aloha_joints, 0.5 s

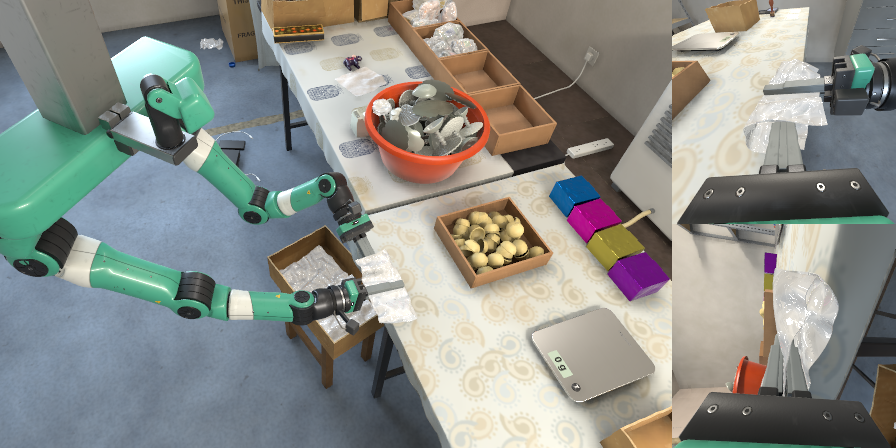R joints -26 49 39 -106 21 14, 598 192 758, 68 72 -14, -9 -10 -99, 2. L joints 19 26 102 -135 79 -38, 536 207 761, 77 -47 -44, -52 -86 0, 0. Torso joints 12. Base. Camera 739 -449 1768, -28 57 -77, 89 46 2
[0.333, 0.453, 1.773, -2.360, 1.381, -0.667, 0.00, -0.462, 0.856, 0.674, -1.852, 0.368, 0.248, 0.03, 0.012, 0.000, 0.000, 0.000]

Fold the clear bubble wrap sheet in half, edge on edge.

[0.322, 0.448, 1.741, -2.366, 1.346, -0.685, 0.00, -0.461, 0.850, 0.687, -1.864, 0.371, 0.261, 0.02, 0.012, 0.000, 0.000, 0.000]
